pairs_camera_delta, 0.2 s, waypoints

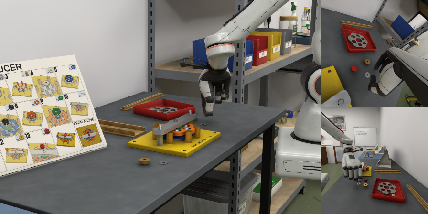R 160 27 1847, 0 97 26, 0 -26 97, 12, tips 25 43 155, 25 90 156, 9 62 106, -14 57 94, -30 56 84. Base. Camera 501, 0 -97 -24

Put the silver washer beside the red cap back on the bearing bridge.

position x=-3 y=+10 z=+2 grip=-1 thumb thumb_x=+0 thumb_y=+0 thumb_z=-1 index index_x=+0 index_y=-1 index_z=+0 middle middle_x=+0 middle_y=+0 middle_z=+0 ring ring_x=+0 ring_y=+0 ring_z=+1 little little_x=+0 little_y=+0 little_z=+0 | base forward=+0 left=+0 turn_left=+0.0
